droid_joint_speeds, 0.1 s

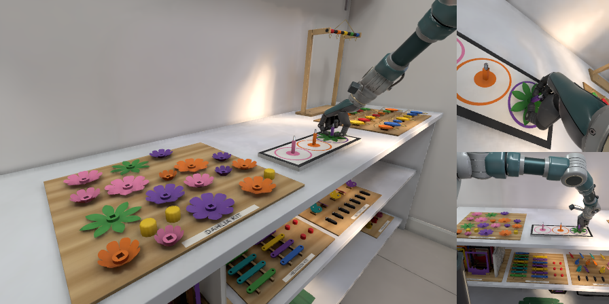R joints 99 102 -144 63 162 -28 -67, 263 -699 17, 1 10 -100, 95 -30 -2, 8, tips 17 31 107, 18 61 108, 6 45 63, -10 43 56, -22 42 51. Torso joints 721. Base. Camera 100 158 261, 54 -77 -35, -82 -57 -2

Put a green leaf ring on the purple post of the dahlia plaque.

[0.00, 0.00, -0.01, 0.00, 0.01, 0.00, -0.01, 1.00, 0.000, 0.000, 0.000, 0.000, 0.000, 0.000, 0.000, 0.000, 0.000, 0.000, 0.000, 0.000, 0.000, 0.000, 0.000, 0.001, 0.000, 0.000, 0.00]
